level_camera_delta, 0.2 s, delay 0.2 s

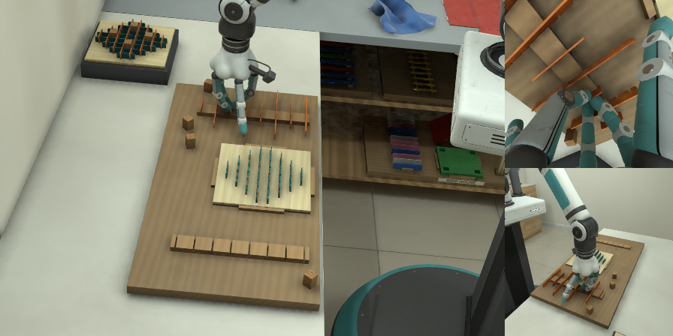R 28 1016 1490, 0 100 0, -100 0 6, 1, tips 0 -8 147, 105 -34 136, 6 6 148, -7 6 147, -108 -35 133. Camera 1068, 5 63 78, 100 -7 0

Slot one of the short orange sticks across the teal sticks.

R500495500500500500499t500503498i501500499m495496496r504497497l508503506
